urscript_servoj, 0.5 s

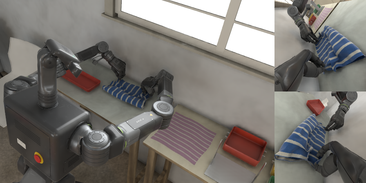R joints 93 17 -87 48 115 -56 -68, 684 -54 802, 21 3 -98, 10 99 5, 28, tips 15 23 123, 24 61 126, 8 71 128, -10 41 64, -21 40 58. L joints 82 25 -56 50 95 -72 -76, 685 159 816, 24 -5 -97, -6 100 -7, 0, tips 17 -42 125, 25 -52 126, 6 -47 125, -11 -43 56, -22 -42 50. Torso joints 179. Base. Camera -319 -608 1757, 65 41 -64, 58 -81 7
servoj([1.6203, 0.3027, -1.5147, 0.8342, 2.0060, -0.9809, -1.1869]) # right
rq_move(180) # right
set_thumb([0.015, 0.023, 0.123]) # right
set_index([0.024, 0.061, 0.126]) # right
set_middle([0.008, 0.071, 0.128]) # right
set_ring([-0.010, 0.041, 0.064]) # right
set_little([-0.021, 0.040, 0.058]) # right
servoj([1.4330, 0.4400, -0.9802, 0.8657, 1.6656, -1.2642, -1.3332]) # left
rq_move(255) # left
set_thumb([0.017, -0.042, 0.125]) # left
set_index([0.025, -0.052, 0.126]) # left
set_middle([0.006, -0.047, 0.125]) # left
set_ring([-0.011, -0.043, 0.056]) # left
set_little([-0.022, -0.042, 0.050]) # left
set_torso([0.179])
set_base([0.000, 0.000, 0.0000])

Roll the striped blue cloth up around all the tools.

servoj([1.6185, 0.3115, -1.5106, 0.8372, 2.0064, -0.9850, -1.1932]) # right
rq_move(204) # right
set_thumb([0.015, 0.029, 0.125]) # right
set_index([0.024, 0.062, 0.126]) # right
set_middle([0.006, 0.063, 0.126]) # right
set_ring([-0.010, 0.041, 0.066]) # right
set_little([-0.021, 0.039, 0.060]) # right
rq_move(254) # left
set_thumb([0.016, -0.054, 0.121]) # left
set_index([0.022, -0.043, 0.123]) # left
set_middle([0.005, -0.042, 0.122]) # left
